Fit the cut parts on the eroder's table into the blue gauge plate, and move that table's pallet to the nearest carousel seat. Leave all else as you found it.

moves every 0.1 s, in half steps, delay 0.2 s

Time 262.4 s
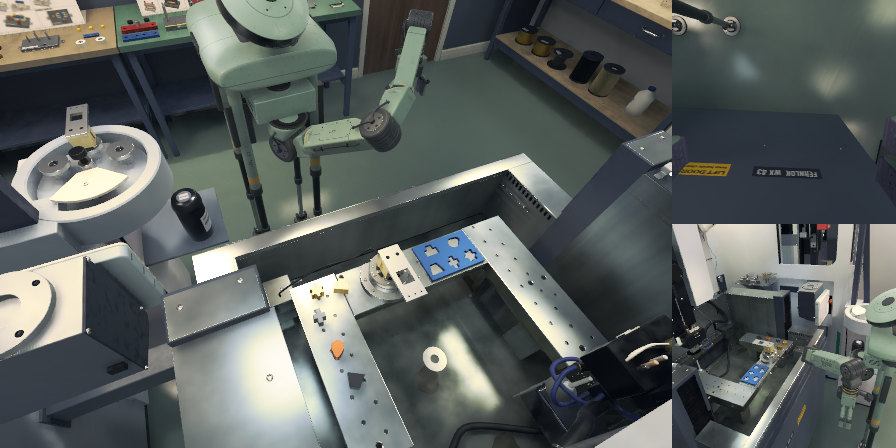C554 R573678521500600500590500543120e543656445

hold
R500494500
R500482500e500482500
R500464500e500464500
R500452500e500454500
R500450500e499454502
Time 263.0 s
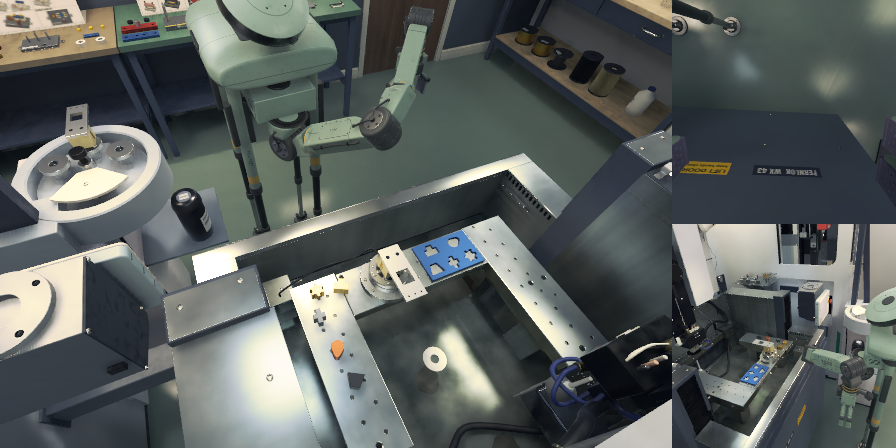C554 R573673521500600500590500543120e543651446

R500452500e499454502
R500460500e500458500
R500476500e501468496
hold
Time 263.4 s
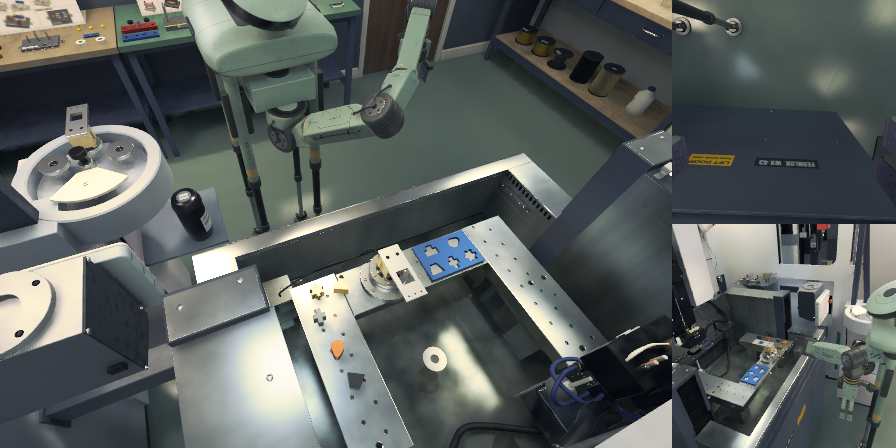C554 R573663521500600500590500543120e543641446

hold
hold
hold
hold
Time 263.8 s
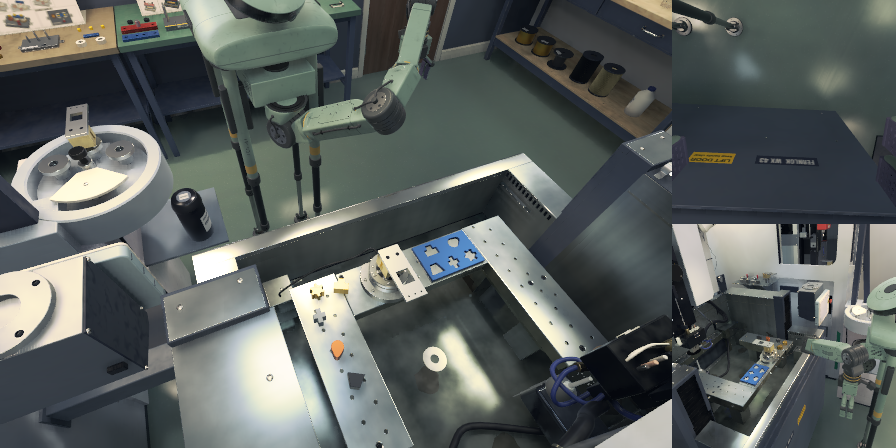C554 R573662521500600500590500543120e543640445

R498498483
R497498462500502500500
R494496428498504499500
R489494400498504499500
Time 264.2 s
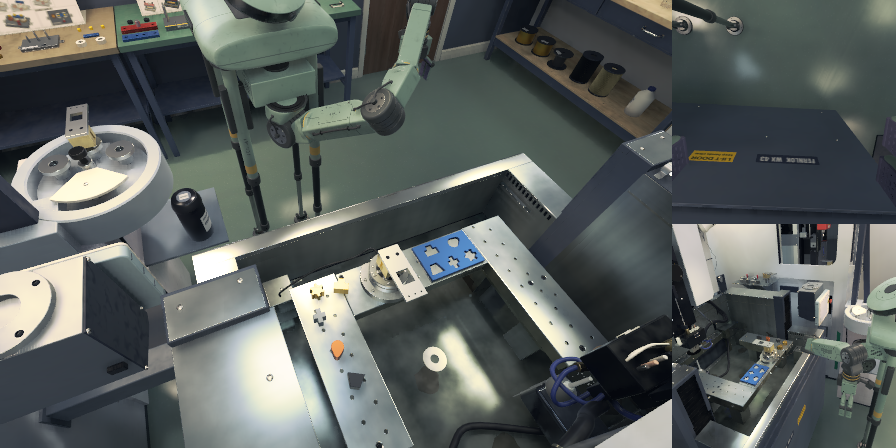C554 R573662517500600500591500542120e542640442

R490494386498504499500e440504420
R492492380498504499500e425492423
R492490382496504499500e417486431
R488492379496504501500e411486437
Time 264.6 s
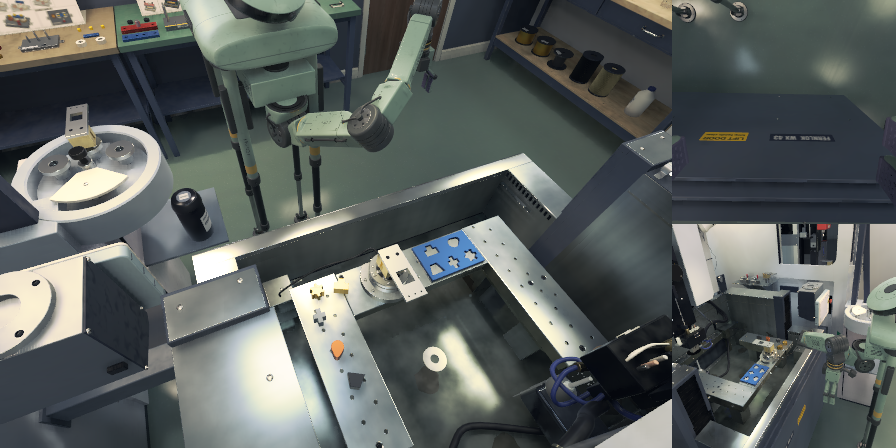C554 R571661494501600499592499540120e530641426

R479492381496506501500e409490443
R471492381e404492448
R464492383496506499500e398490455
R458492390496506499500e399490465
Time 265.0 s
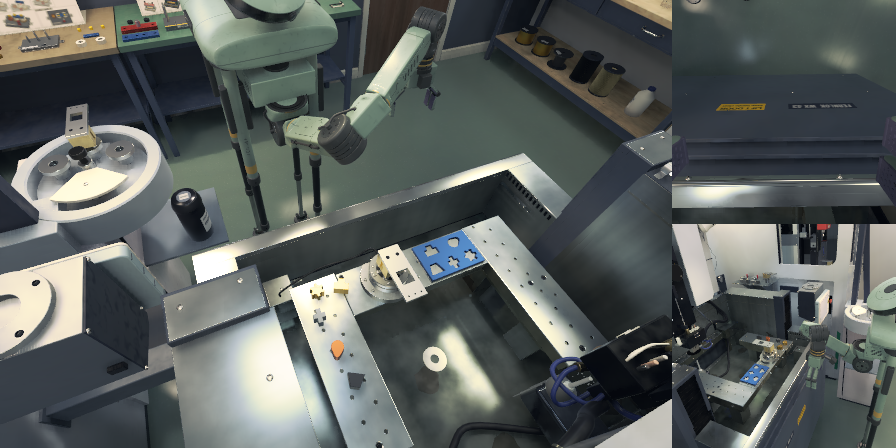C554 R567659468501600497593500536120e510639413

R449492394496504501500e394492472
R438492395496504501500e388492479
R429490399496506499500e384494486
R424490404496506499500e383494496
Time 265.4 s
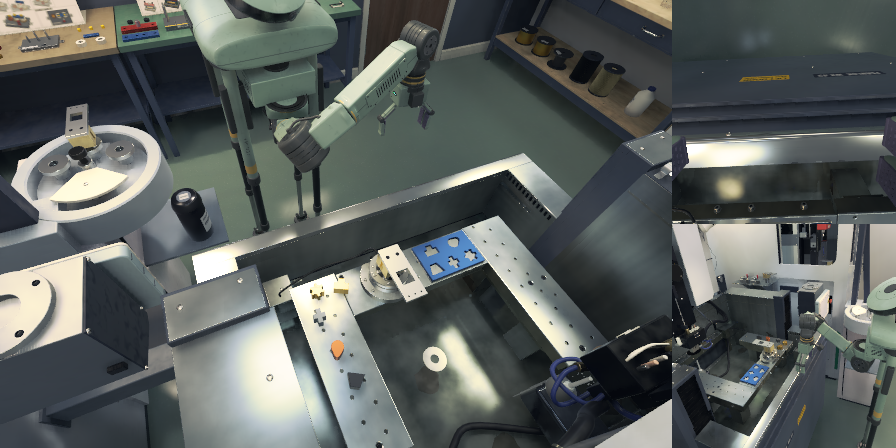C554 R556657444502600495594500533120e486638406

R416492412496504501500e383496507
R406492418496504501500e379498514
R400492431496506501500e380498523
R396492438e381498535
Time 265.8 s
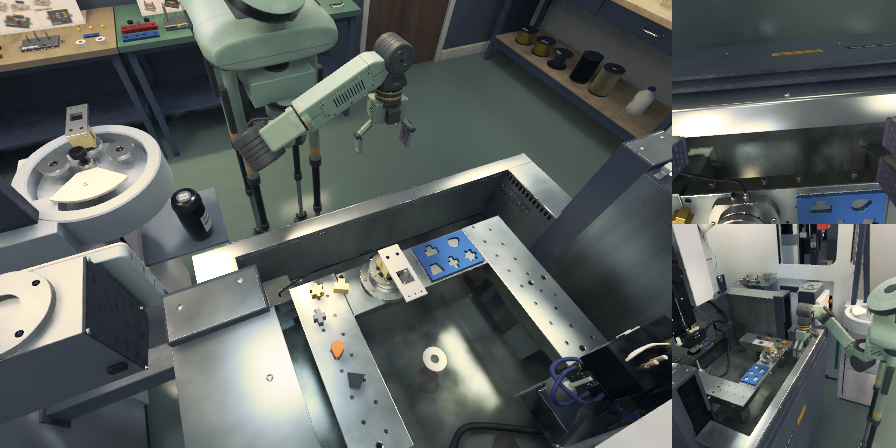C554 R538655424503600493596500530120e460638406

R393494443498504501500e383500544
R393494449496504499500e391502552
R396494456496504499500e400504557
R404494465498504501500e417504557
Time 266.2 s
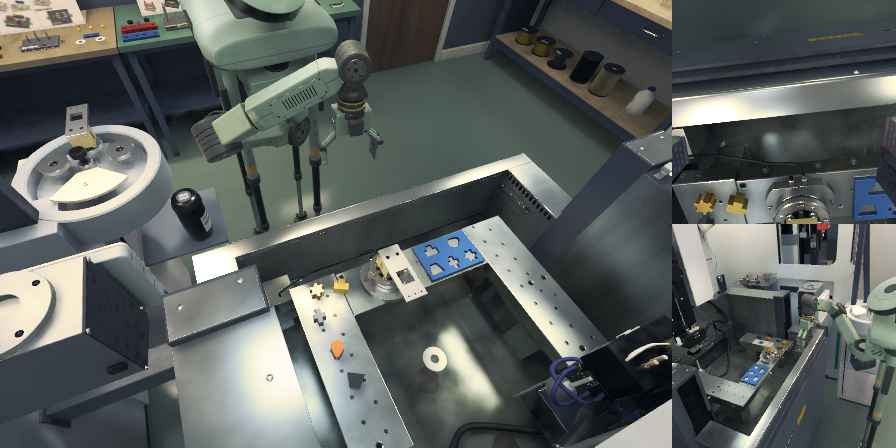C554 R515654412503599490596499527120e434638415

R425496472e438502548
R442498479498502501500e453502537
R460498486e468502527
R475500492e483500516
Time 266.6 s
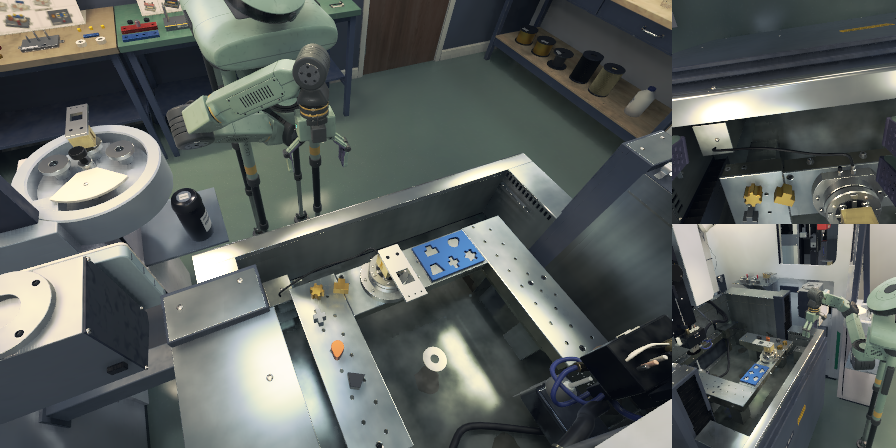C554 R497653405503599489597499525120e419640426

R489500495
hold
hold
B501500500
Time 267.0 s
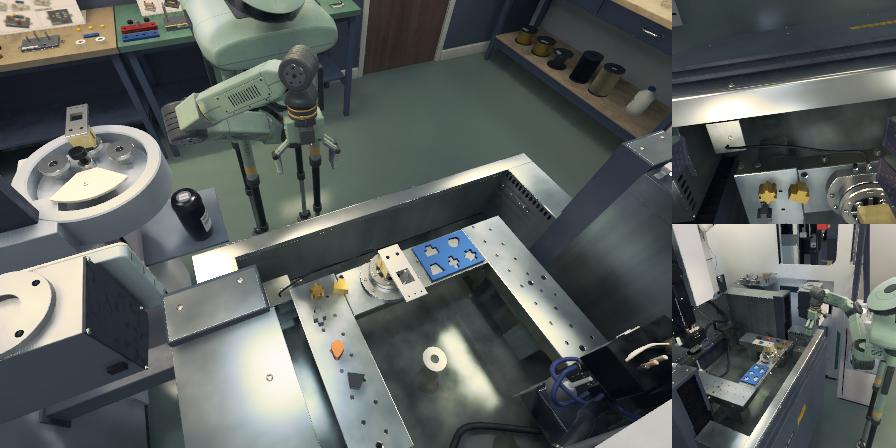C554 R494653404503599488597500524120e417640428

B507503499
B518509497
B531516496
B543521495
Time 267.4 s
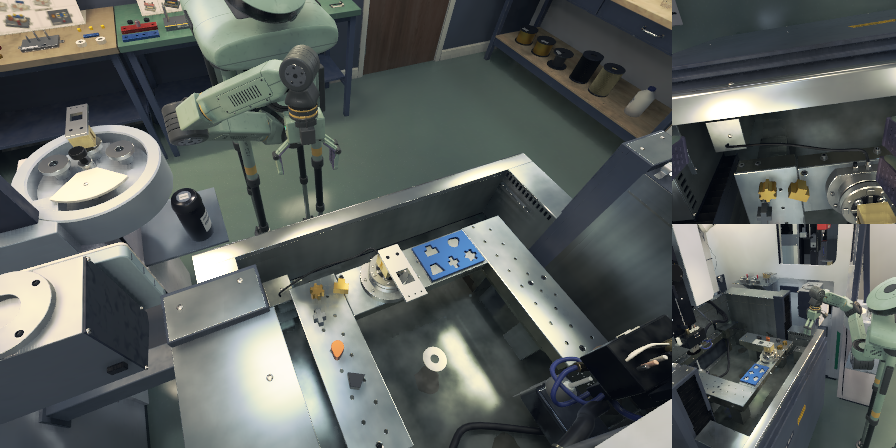C554 R496653402503599488597500524120e419640426

B550524494
B553525492
B553525492
B549524493
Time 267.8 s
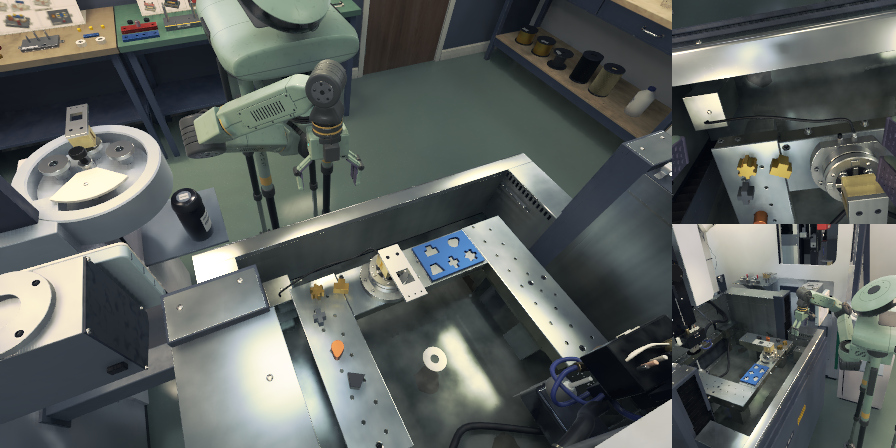C554 R512653386503599488598500522120e435640412

B543521495
B532516496
B520509497
hold
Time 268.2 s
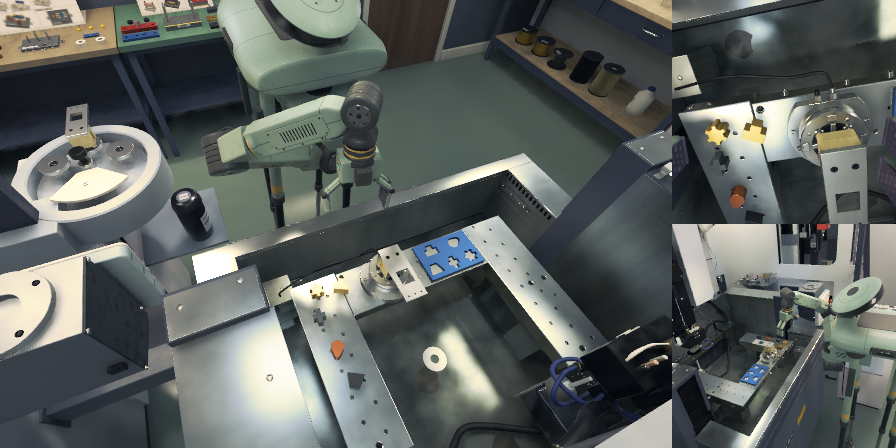C554 R526653372502599488598500521120e449640399

hold
hold
hold
hold
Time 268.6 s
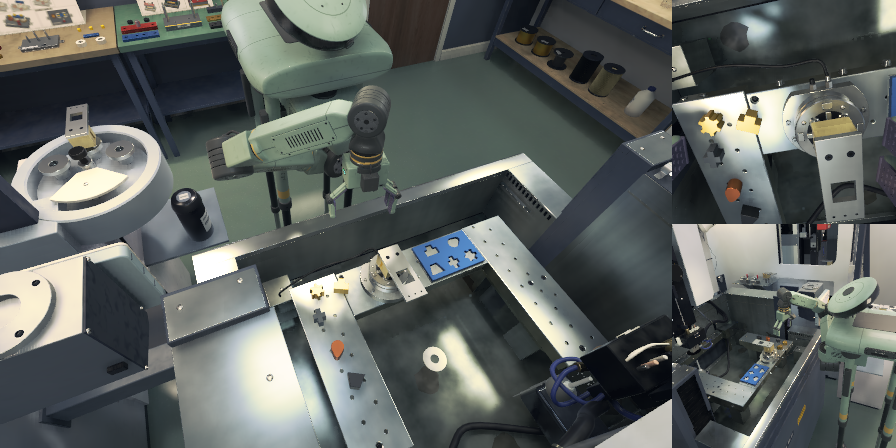C554 R526653371502599488598500520120e450640398

hold
hold
R492510492500508500460
R481524478502520499460
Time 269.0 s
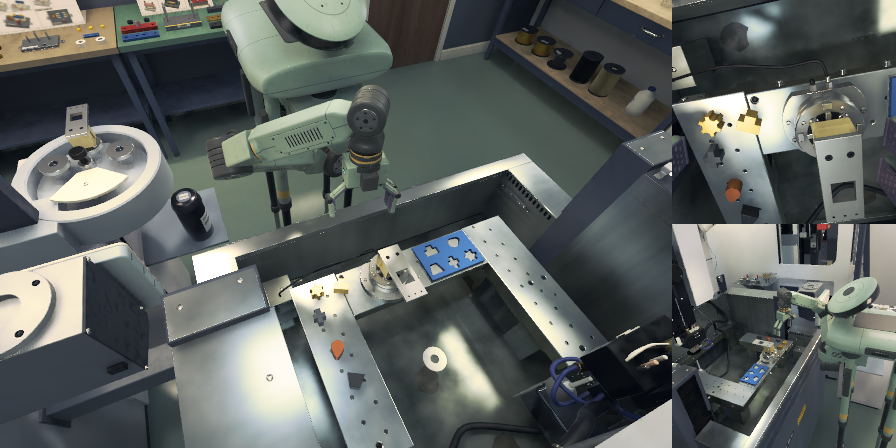C554 R526653371502599488598500520120e450640398

R465542466504536499460
R454558455507548498460
R448566447507554498460
R446564445507556498460e474518522
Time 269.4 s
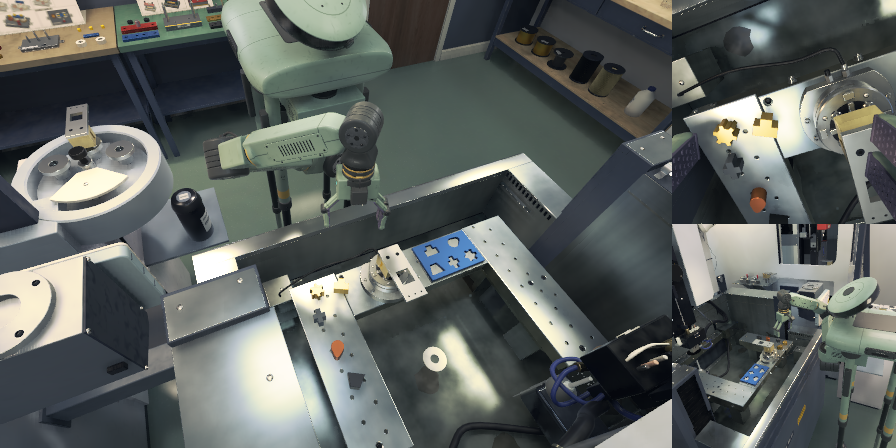C554 R519662364501600491600499495101e446644400

R445566442507558498460
R445566442507556498465
R452564446504552499500
R460558454504544499500
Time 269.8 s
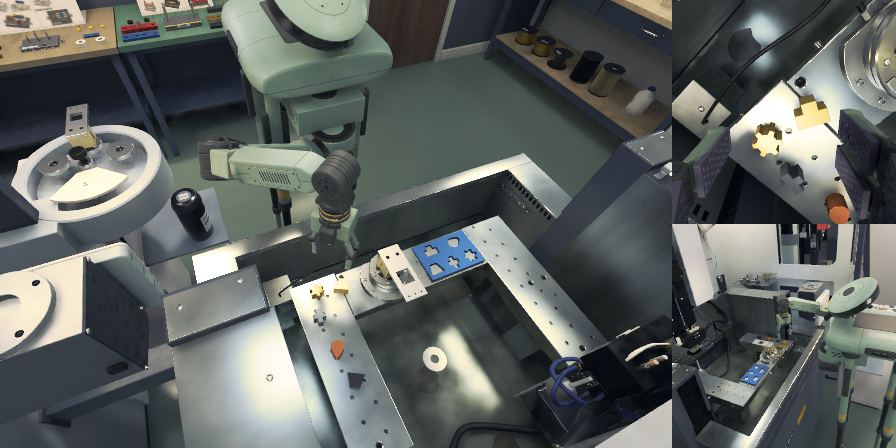C554 R508676351500600497589499454064e440648404

R473550470502530499500
R484544483500518500500
R496534493
R501522496
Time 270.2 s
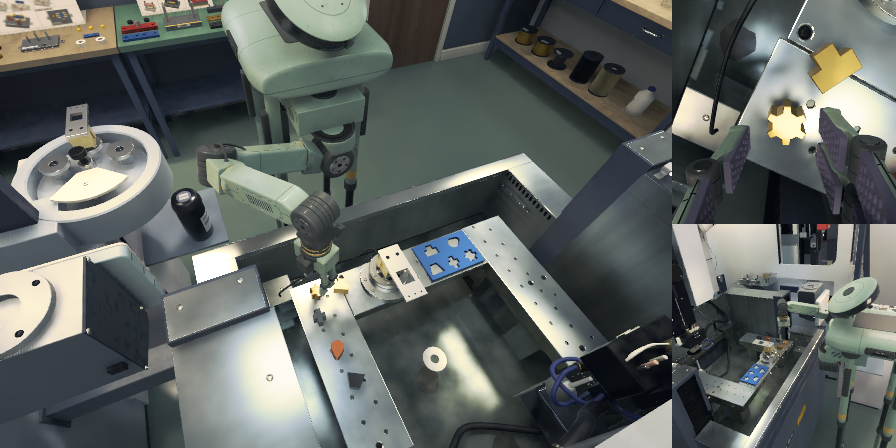C554 R501688344500600500575500434047e438653404

R501510498500500500500
R500502500
hold
hold
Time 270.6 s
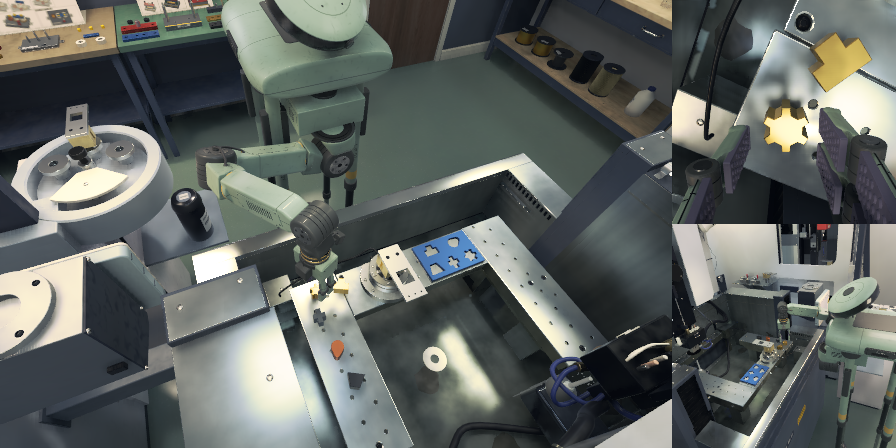C554 R501691344500600500574500433047e438654403

R500510500
R502520499
R502522499
R501520498
R501516498
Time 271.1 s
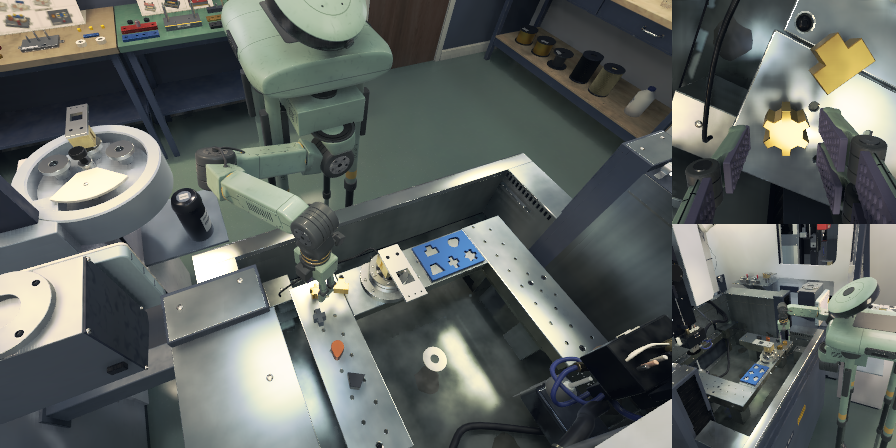C554 R501694344500600500575500433047e437655403

R500510500
R500504500
hold
R500500500500500500477
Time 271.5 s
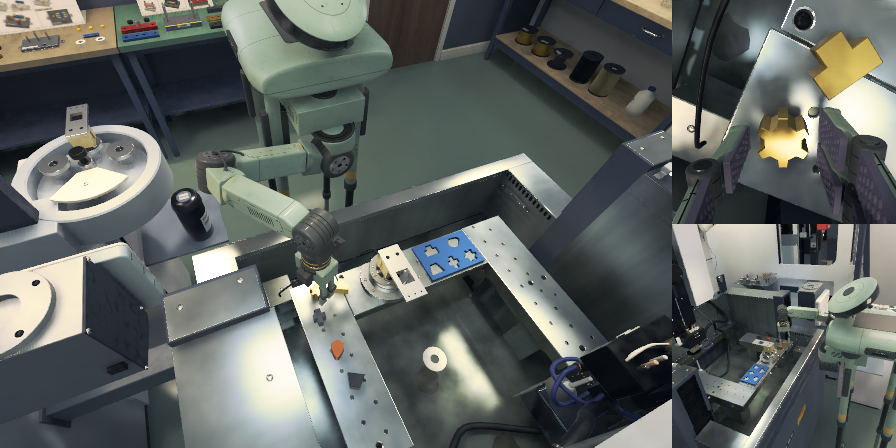C554 R501696343500600500575500433047e437657403

hold
hold
hold
hold
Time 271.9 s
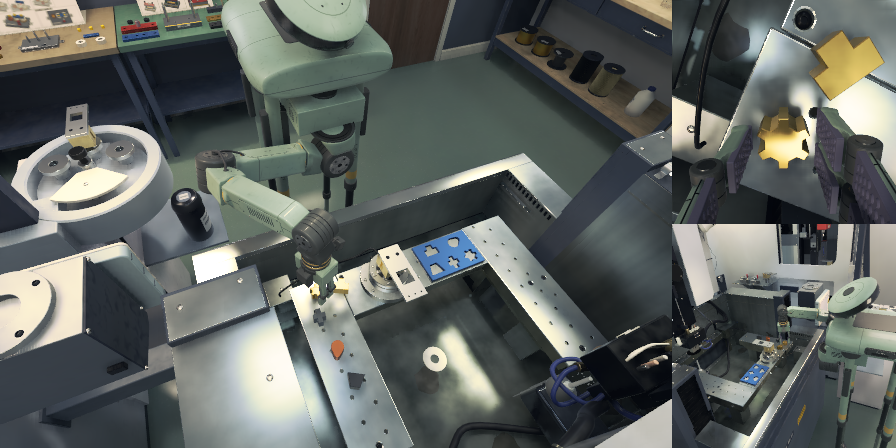C554 R501696343500600500575500433037e437657403

hold
hold
hold
R502482501
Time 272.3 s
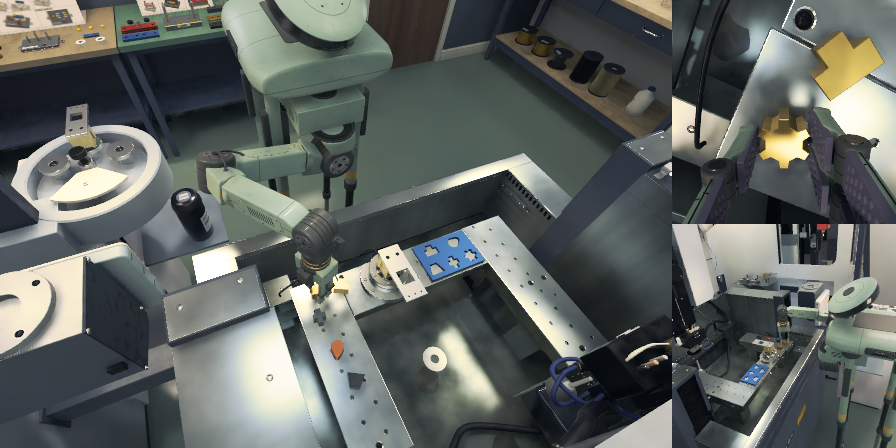C554 R501696343500600500575500433034e437657403

R506462502
R512440516500502500500
R522428535500504500500e511454513
R538450562500508500500
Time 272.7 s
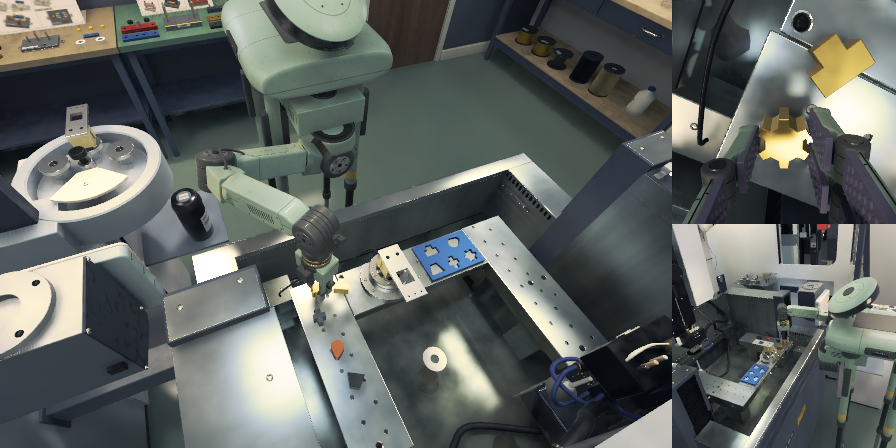C554 R502691344500600500574500433034e439653403

R551482582500510500500
R555500589500510500500
R561500590502512499500e503490503
R567500586502512499500e513500481
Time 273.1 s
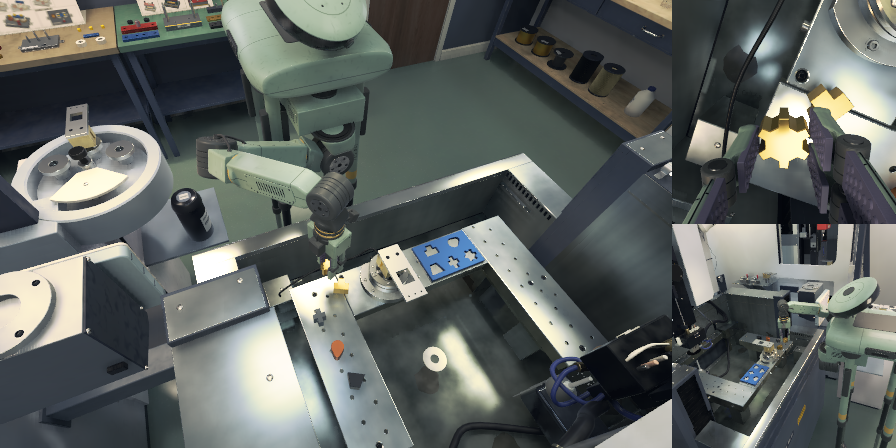C554 R511683358499600499570500429034e439646408

R575502577502512499500e524490471
R587502570502512499500e542490451
R596498558501512498500e558476445
R602500545501510498500e572476436
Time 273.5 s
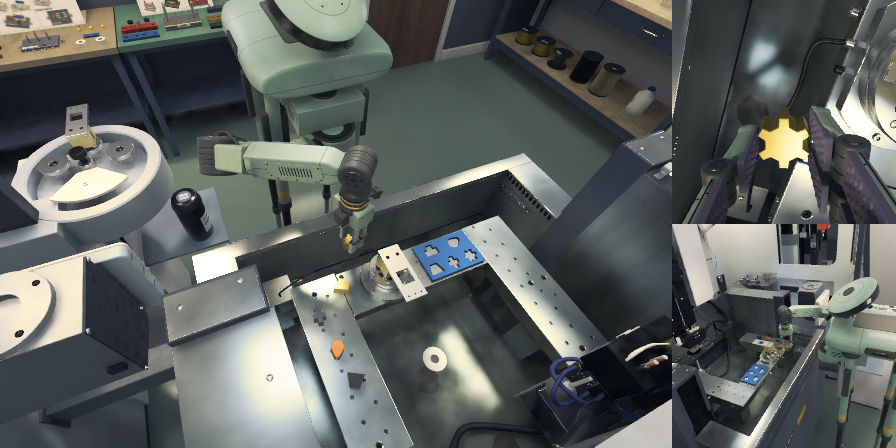C554 R526683376499600499564500423034e444644402

R605500532501510498500e588496417
R609500512501512498500e600508410
R613500496501512498500e611512415
R612498482501512498500e612506434
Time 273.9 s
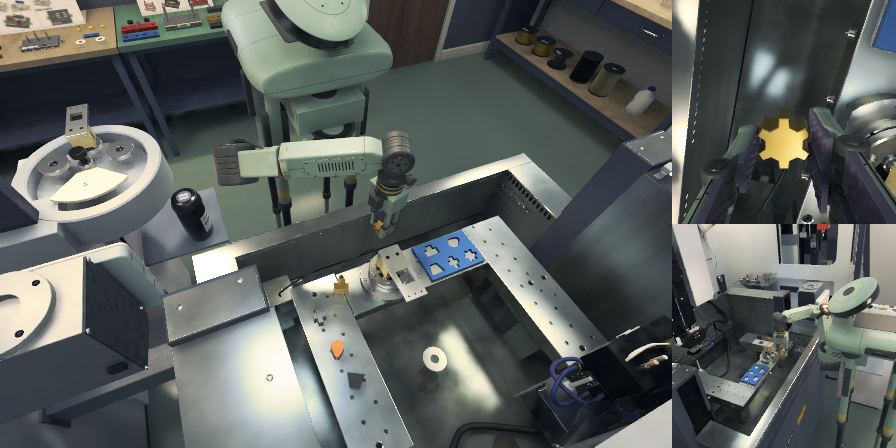C554 R548683385500600499557500418034e463641385

R613498472501512498500e614512443
R613498472499512498500e612506457
R610500475498510499500
R610498473498510499500
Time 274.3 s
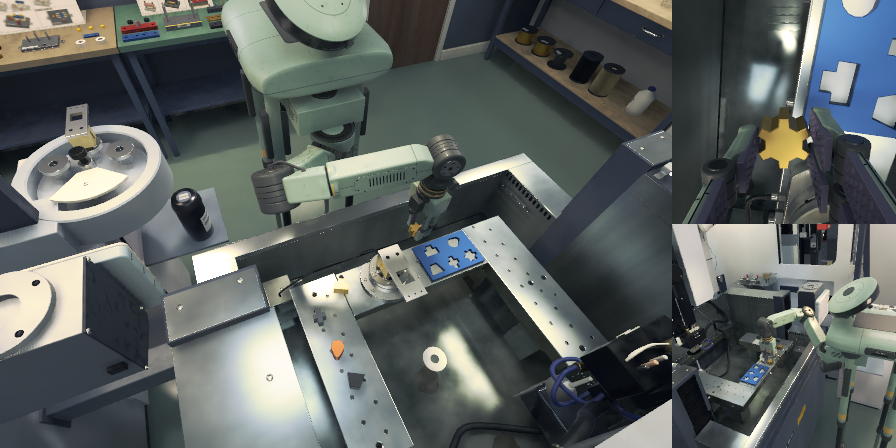C554 R573683381499600501550501413034e488643373

R607498470499512498500
R599504470499510498500
R584512472499508498500
R556528482499506498500
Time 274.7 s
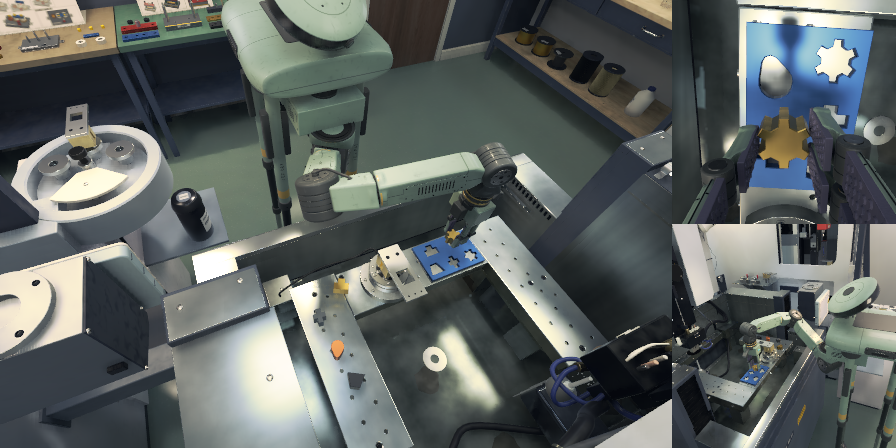C554 R596683375499600501542501409034e511641371

R530538487
R510534492499502498500
R501522496
R499510498
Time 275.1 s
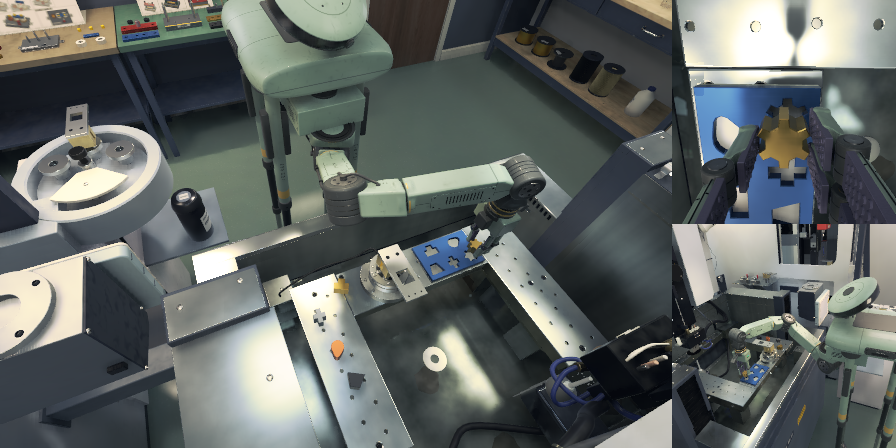C554 R606689372500600500539501408034e518644370

hold
hold
hold
R498500501
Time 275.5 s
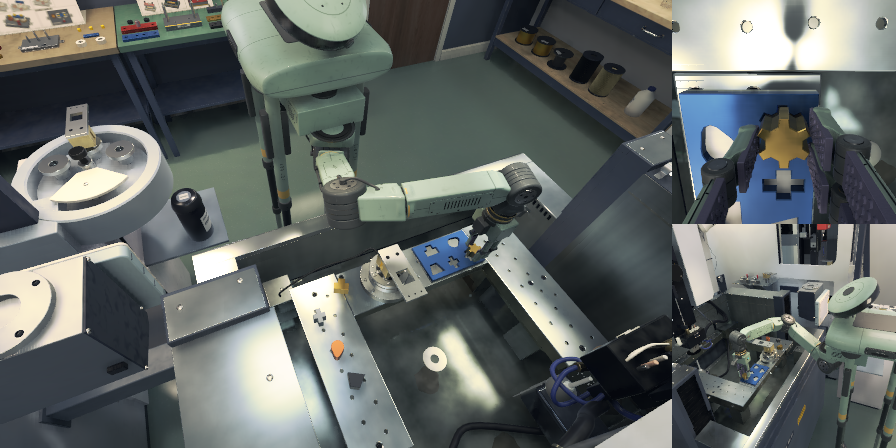C554 R606691372500600500539500408034e517644369

R496504501
R496506501500498500500
R498508499
R500510500
R500510500
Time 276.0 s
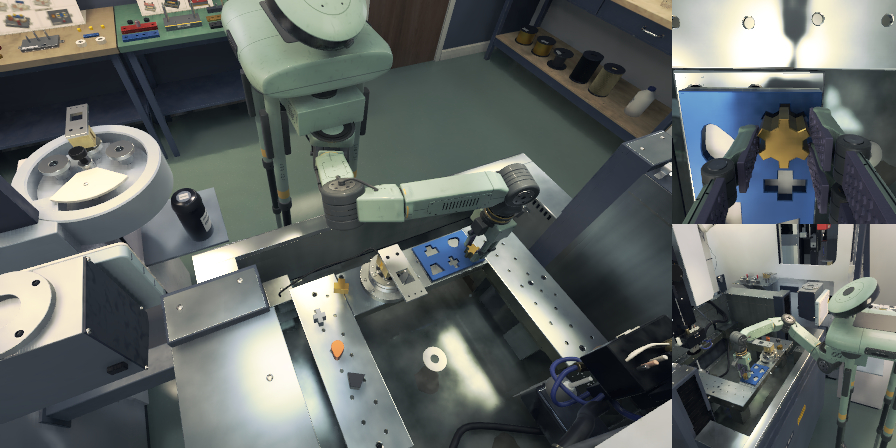C554 R606692372500600500539500408034e516645369

R500516500
R500520500
R500500500
hold
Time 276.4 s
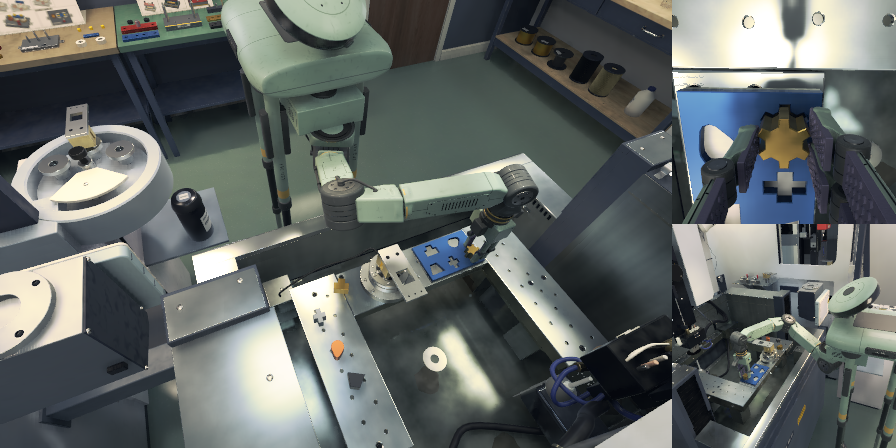C554 R606693372501600500540499408034e516645369

hold
hold
hold
hold
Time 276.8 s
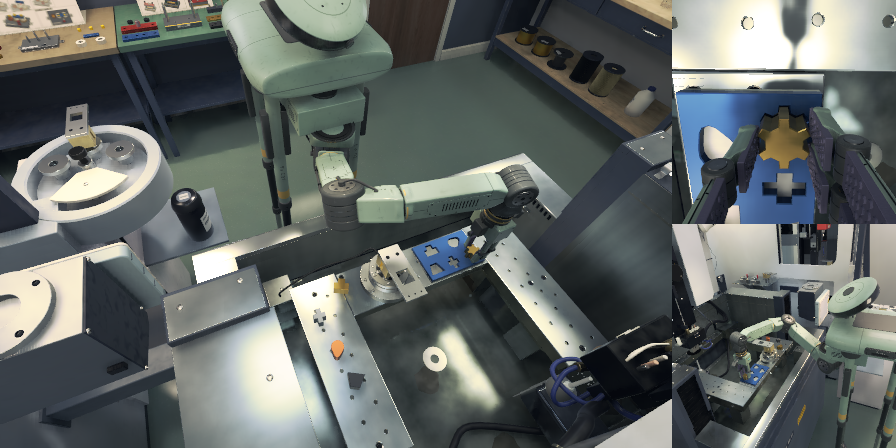C554 R606693372500600500539500408034e516645369

R500498500
R500496500500502500500
hold
R500502500500502500500
R500506500
R500510500
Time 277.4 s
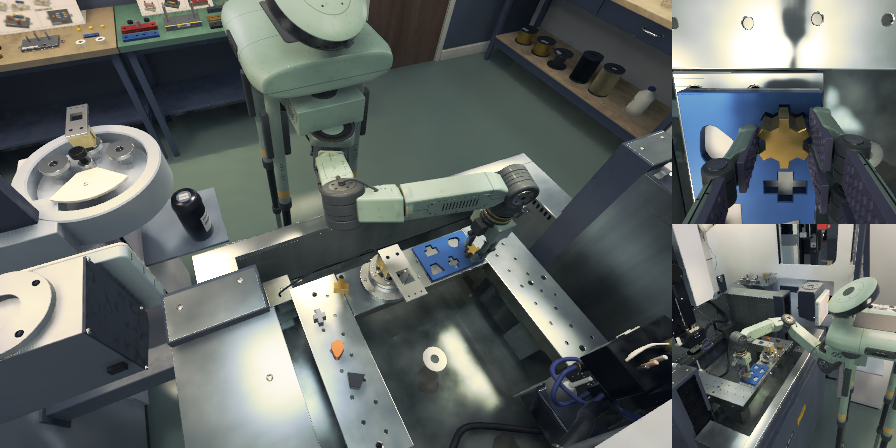C554 R606693372500600500538500408034e516645369

R498512499
R498510499
R498508499
R498506499
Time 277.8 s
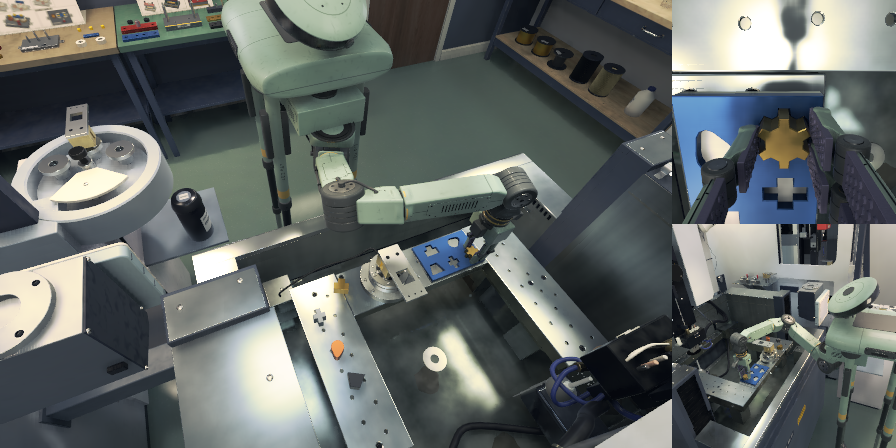C554 R606695372501600500538500408034e516646369

hold
hold
R498502499499500502515
R500498500499500502508
hold
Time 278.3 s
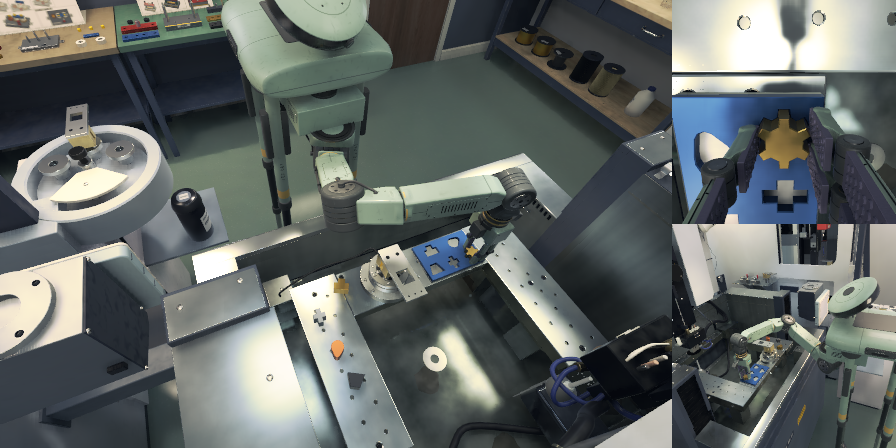C554 R606695372500600500538500408035e516646369

hold
R500500500
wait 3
R500484500
R497466495500500500503
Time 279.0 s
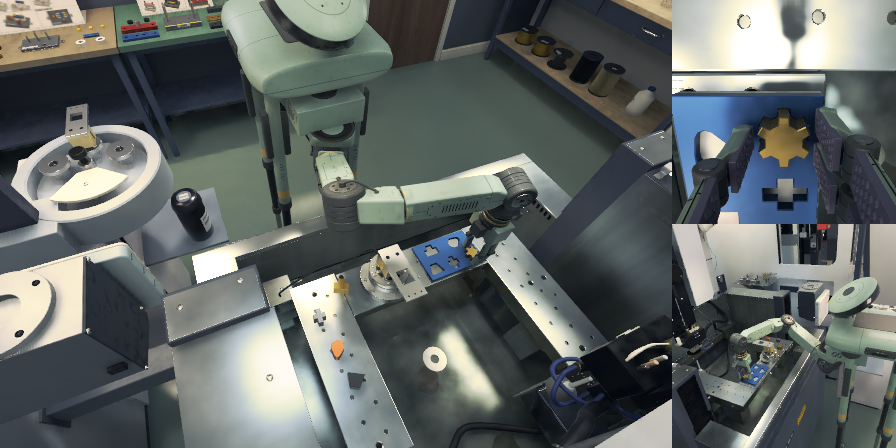C554 R606695372500600500538500408042e516646369

R488454476500504500500
R477452453500506500500
R467468427500510500496
R461488411500512500500
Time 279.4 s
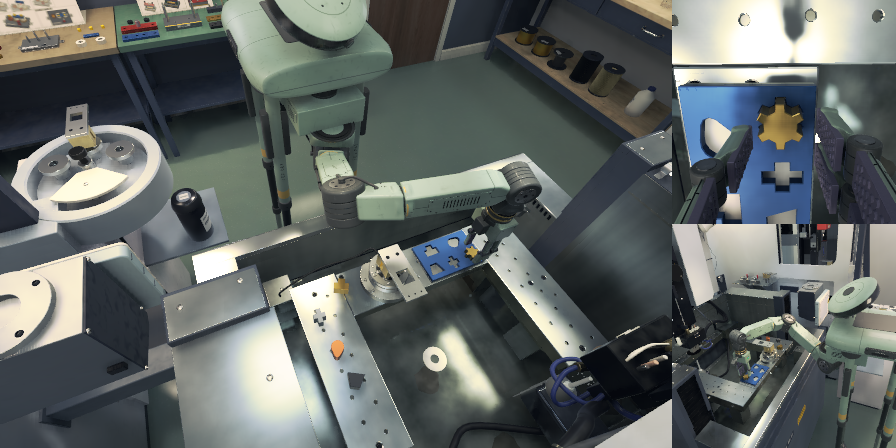C554 R604687369500600500537500407045e515643370

R457500402500512500500
R457502404500512500500
R457504402500512500500
R459504403498512499500
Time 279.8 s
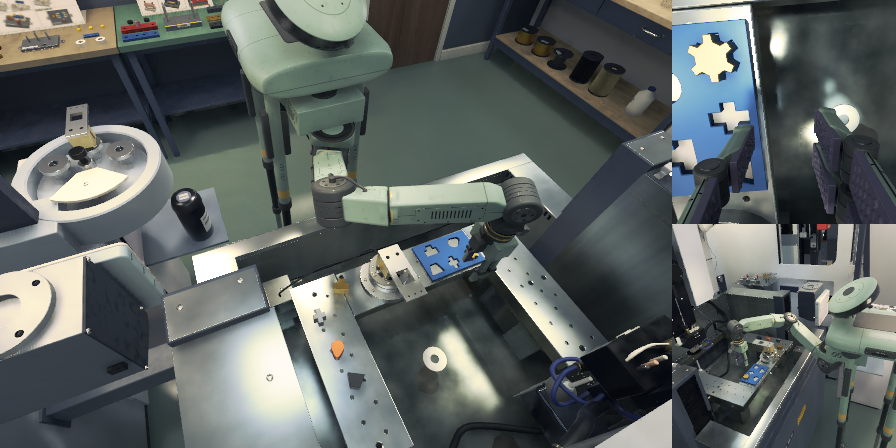C554 R596684349500600500529500404041e509644369

R459502404498512501500
R455500403498512501500
R448500408498512499500
R441502416498512499500
